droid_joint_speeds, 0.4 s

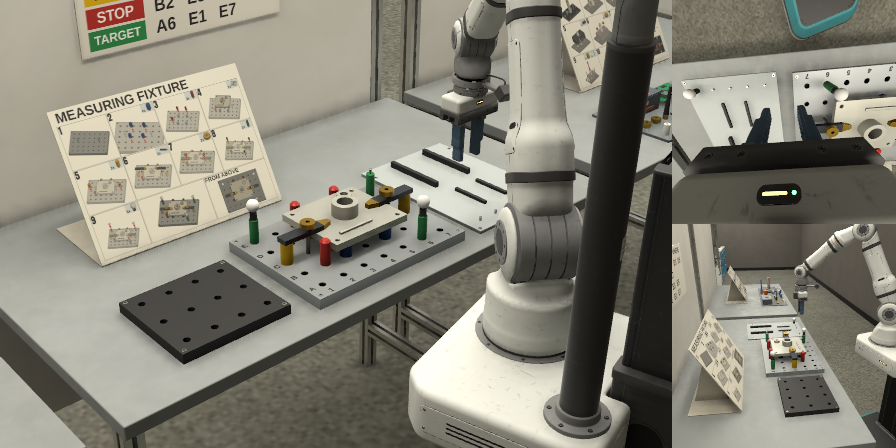R joints 50 20 111 0 50 -36, 363 -363 173, 0 1 -100, 25 97 1, 37. Torso joints 535. Camera -390 1185 949, 49 -72 -48, -83 -56 0

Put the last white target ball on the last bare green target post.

[0.37, 0.36, -0.49, 0.00, 0.13, -0.36, 0.66, 0.000]
